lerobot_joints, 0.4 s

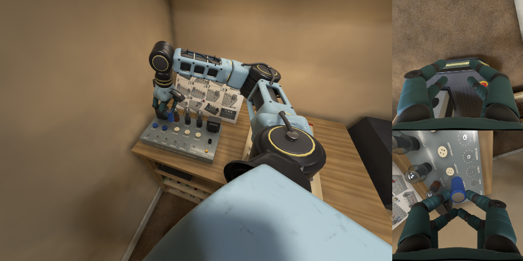R joints 81 63 -70 106 84 -94 -56, 493 -285 1023, 16 3 -99, -12 99 1, 21, tips 19 -18 130, 19 20 131, -19 5 126, -19 -6 126. L joints -1 30 -88 41 -151 13 50, 51 316 418, -10 0 -99, 98 -17 -10, 40, tips 19 28 131, 19 -28 131, -19 -28 131, -19 27 131. Torso joints 703. Base. Head -47 50. Camera 105 -57 1399, 44 -47 -77, -73 -68 0
{"right_j1.pos": 81.0, "right_j2.pos": 63.5, "right_j3.pos": -70.5, "right_j4.pos": 106.3, "right_j5.pos": 84.3, "right_j6.pos": -94.0, "right_j7.pos": -55.6, "right_grip.pos": 19, "right_thumb_x.pos": 19.1, "right_thumb_y.pos": -17.9, "right_thumb_z.pos": 130.0, "right_index_x.pos": 18.6, "right_index_y.pos": 19.7, "right_index_z.pos": 130.6, "right_middle_x.pos": -18.6, "right_middle_y.pos": 5.1, "right_middle_z.pos": 125.9, "right_ring_x.pos": -18.6, "right_ring_y.pos": -5.5, "right_ring_z.pos": 126.0, "left_j1.pos": -0.7, "left_j2.pos": 30.0, "left_j3.pos": -87.6, "left_j4.pos": 41.5, "left_j5.pos": -151.4, "left_j6.pos": 13.3, "left_j7.pos": 50.0, "left_grip.pos": 36, "left_thumb_x.pos": 18.6, "left_thumb_y.pos": 28.1, "left_thumb_z.pos": 131.3, "left_index_x.pos": 18.6, "left_index_y.pos": -28.3, "left_index_z.pos": 131.3, "left_middle_x.pos": -18.6, "left_middle_y.pos": -27.6, "left_middle_z.pos": 131.4, "left_ring_x.pos": -18.6, "left_ring_y.pos": 27.5, "left_ring_z.pos": 131.4, "t1.pos": 703.3, "forward.pos": 0.0, "left.pos": 0.0, "turn_left.pos": 0.0, "pan.pos": -47.1, "tilt.pos": 50.1}

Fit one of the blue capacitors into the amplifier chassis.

{"right_j1.pos": 81.0, "right_j2.pos": 45.8, "right_j3.pos": -73.3, "right_j4.pos": 82.1, "right_j5.pos": 79.7, "right_j6.pos": -87.4, "right_j7.pos": -77.3, "right_grip.pos": 6, "right_thumb_x.pos": 18.1, "right_thumb_y.pos": 1.1, "right_thumb_z.pos": 123.0, "right_index_x.pos": 18.6, "right_index_y.pos": -13.1, "right_index_z.pos": 113.6, "right_middle_x.pos": -18.6, "right_middle_y.pos": -10.6, "right_middle_z.pos": 117.0, "right_ring_x.pos": -18.6, "right_ring_y.pos": 10.6, "right_ring_z.pos": 116.7, "left_j1.pos": -0.7, "left_j2.pos": 29.7, "left_j3.pos": -87.6, "left_j4.pos": 40.9, "left_j5.pos": -151.4, "left_j6.pos": 13.0, "left_j7.pos": 50.0, "left_grip.pos": 36, "left_thumb_x.pos": 18.6, "left_thumb_y.pos": 28.2, "left_thumb_z.pos": 131.3, "left_index_x.pos": 18.6, "left_index_y.pos": -27.9, "left_index_z.pos": 131.6, "left_middle_x.pos": -18.6, "left_middle_y.pos": -28.1, "left_middle_z.pos": 131.6, "left_ring_x.pos": -18.6, "left_ring_y.pos": 28.0, "left_ring_z.pos": 131.7, "t1.pos": 704.0, "forward.pos": 0.0, "left.pos": 0.0, "turn_left.pos": 0.0, "pan.pos": -47.1, "tilt.pos": 50.1}
